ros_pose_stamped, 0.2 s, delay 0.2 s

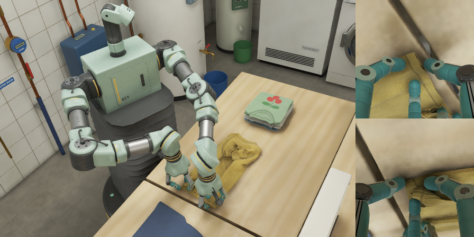R 510 -30 818, 14 11 -98, 32 93 15, 31, tips 0 -24 146, 20 12 147, -20 12 147. L 631 4 819, -1 6 -100, 30 -95 -6, 31, tips 0 23 146, 20 -12 147, -20 -12 146. Base. Camera 1269 -433 1900, -66 36 -65, 54 83 -9
right_pose: {position: {x: 0.5097, y: -0.0304, z: 0.8182}, orientation: {x: 0.169, y: 0.982, z: 0.064, w: 0.059}}
right_gripper: {position: 0.0313}
right_thumb: {thumb_x: 0.0000, thumb_y: -0.0238, thumb_z: 0.1463}
right_index: {index_x: 0.0202, index_y: 0.0121, index_z: 0.1468}
right_middle: {middle_x: -0.0205, middle_y: 0.0118, middle_z: 0.1470}
left_pose: {position: {x: 0.6311, y: 0.0044, z: 0.8186}, orientation: {x: -0.988, y: -0.151, z: 0.000, w: 0.031}}
left_gripper: {position: 0.0306}
left_thumb: {thumb_x: 0.0000, thumb_y: 0.0233, thumb_z: 0.1464}
left_index: {index_x: 0.0201, index_y: -0.0116, index_z: 0.1470}
left_middle: {middle_x: -0.0202, middle_y: -0.0119, middle_z: 0.1464}
base: {forward: 0.0000, left: 0.0000, turn_left: 0.000}

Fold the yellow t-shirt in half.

right_pose: {position: {x: 0.5096, y: -0.0308, z: 0.8151}, orientation: {x: 0.169, y: 0.982, z: 0.064, w: 0.059}}
right_gripper: {position: 0.0315}
right_thumb: {thumb_x: 0.0000, thumb_y: -0.0240, thumb_z: 0.1464}
right_index: {index_x: 0.0204, index_y: 0.0121, index_z: 0.1468}
right_middle: {middle_x: -0.0205, middle_y: 0.0120, middle_z: 0.1469}
left_pose: {position: {x: 0.6303, y: 0.0046, z: 0.8134}, orientation: {x: -0.988, y: -0.151, z: 0.000, w: 0.032}}
left_gripper: {position: 0.0301}
left_thumb: {thumb_x: 0.0000, thumb_y: 0.0234, thumb_z: 0.1464}
left_index: {index_x: 0.0200, index_y: -0.0116, index_z: 0.1470}
left_middle: {middle_x: -0.0201, middle_y: -0.0108, middle_z: 0.1463}
